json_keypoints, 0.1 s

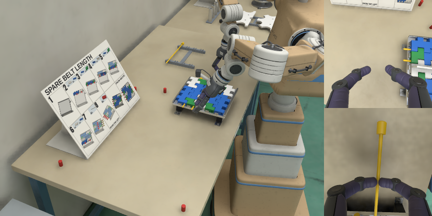R 271 -92 908, 0 1 -100, -96 29 0, 1, tips 0 -10 129, 0 8 130. L 387 289 1003, 49 -7 -87, -13 -99 0, 28, tips 0 22 146, 0 -22 146. Base. Camera 384 1375 1830, 10 -78 -61, -99 -12 0
{"right": {"points": [270.4, -93.4, 1028.3, 280.7, -95.1, 908.2, 260.4, -88.9, 908.3], "thumb": [0.0, -9.5, 129.5], "index": [0.0, 8.3, 129.7]}, "left": {"points": [327.9, 297.5, 1107.4, 383.9, 265.9, 1003.4, 390.3, 313.0, 1003.3], "thumb": [0.0, 22.4, 146.2], "index": [0.0, -21.8, 146.2]}, "base": [0.0, 0.0, 0.000]}

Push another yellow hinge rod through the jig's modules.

{"right": {"points": [272.2, -87.5, 1028.7, 282.0, -88.9, 908.7, 262.9, -83.0, 908.7], "thumb": [0.0, -7.3, 128.3], "index": [0.0, 5.2, 127.7]}, "left": {"points": [327.9, 297.7, 1107.4, 383.9, 265.9, 1003.3, 390.3, 313.2, 1003.3], "thumb": [0.0, 22.7, 145.7], "index": [0.0, -22.1, 146.3]}}
